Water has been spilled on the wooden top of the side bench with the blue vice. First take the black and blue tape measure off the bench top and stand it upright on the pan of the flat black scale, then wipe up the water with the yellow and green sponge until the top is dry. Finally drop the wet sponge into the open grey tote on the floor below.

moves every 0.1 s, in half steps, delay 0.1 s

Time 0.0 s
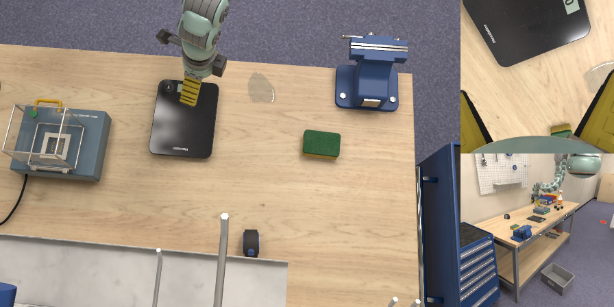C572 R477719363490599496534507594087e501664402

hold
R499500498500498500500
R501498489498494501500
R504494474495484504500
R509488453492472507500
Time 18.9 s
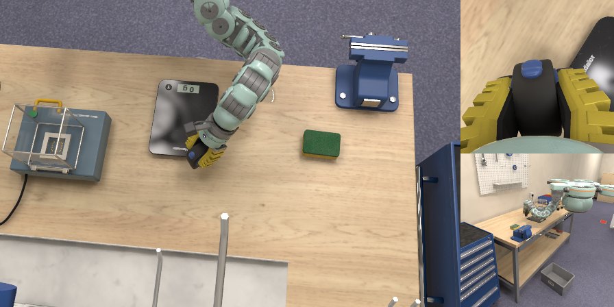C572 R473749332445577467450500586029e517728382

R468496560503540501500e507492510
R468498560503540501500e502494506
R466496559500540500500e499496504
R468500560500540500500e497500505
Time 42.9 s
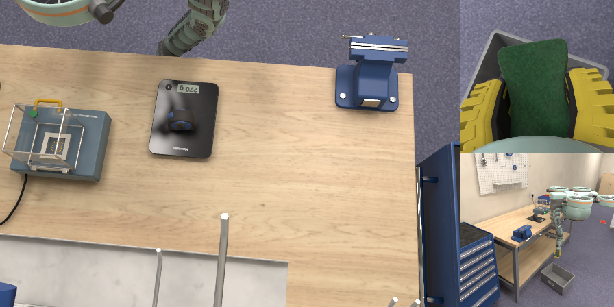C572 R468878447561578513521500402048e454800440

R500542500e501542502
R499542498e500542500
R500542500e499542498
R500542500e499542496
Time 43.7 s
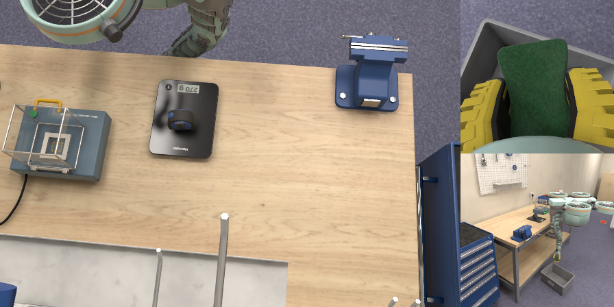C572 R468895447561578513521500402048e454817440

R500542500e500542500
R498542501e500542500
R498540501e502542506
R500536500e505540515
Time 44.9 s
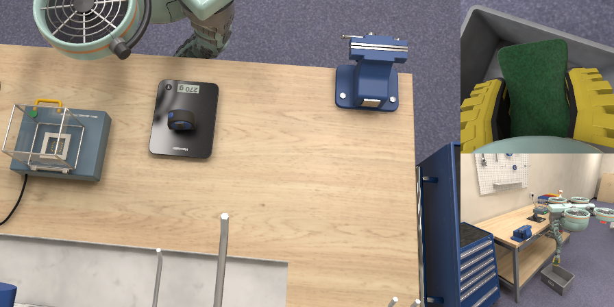C572 R468909447561579513521500402048e455831443

hold
R499500498
hold
hold
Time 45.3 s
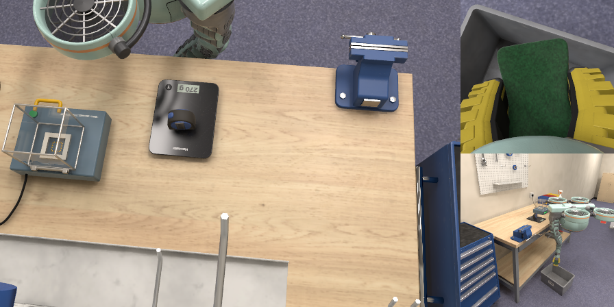C572 R468909447560579513521500402059e455831443

R496496501
R482478497
R467460494
R462456493
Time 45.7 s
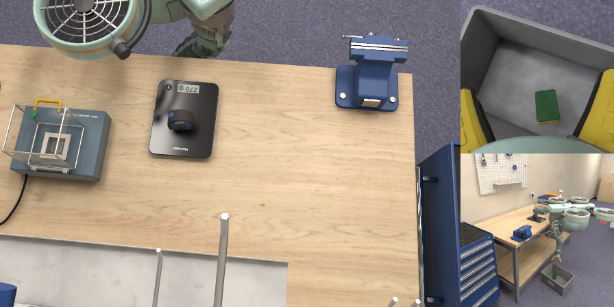C572 R465904446560579513521500402087e454829446

R470460497
R482476497
hold
hold
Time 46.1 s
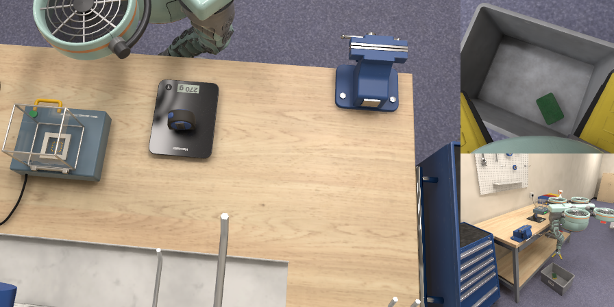C572 R461899446560579513521500402087e452826448

hold
hold
hold
hold
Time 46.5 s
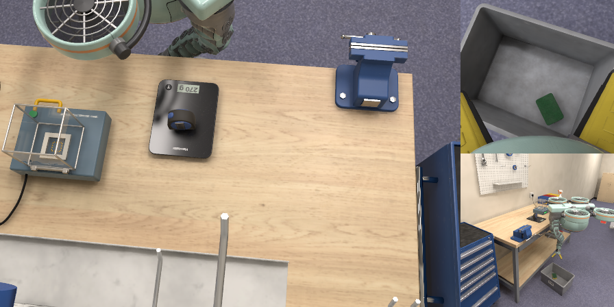C572 R461899446561579513521500402087e452826448

hold
hold
hold
hold
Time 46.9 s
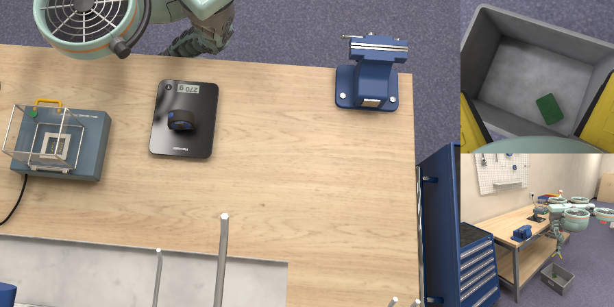C572 R461899446561579513521500402087e452826448

hold
hold
hold
hold
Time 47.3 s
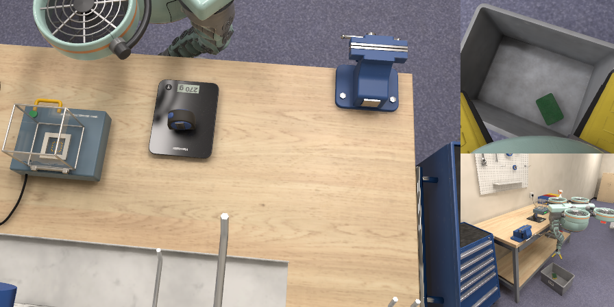C572 R461899446561579513521500402087e452826448

hold
hold
hold
hold
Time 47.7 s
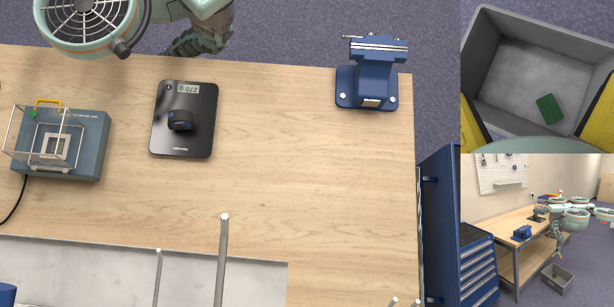C572 R461899446561579513521500402087e452826448

done
